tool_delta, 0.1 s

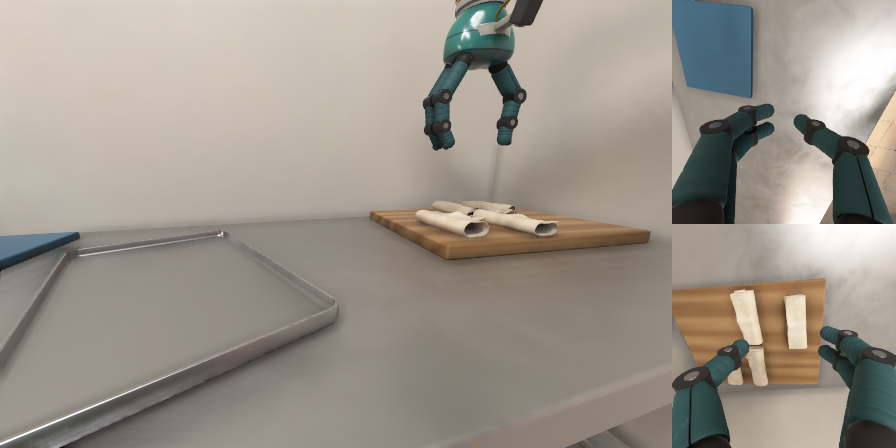R 191 -44 381, 7 100 1, -98 7 -21, 79, tips 0 -49 146, 12 47 147, -12 47 147. L -456 -23 124, -6 99 16, 36 17 -92, 21, tips 0 20 145, 12 -19 146, -12 -19 146. Base. Head -18 12. Camera 959, 0 21 98, 100 0 0

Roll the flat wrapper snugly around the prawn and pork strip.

R502501500500500500503t500496500i500504500m500505500 L500500500500500500503t500504500i500495500m500495500 B500500500
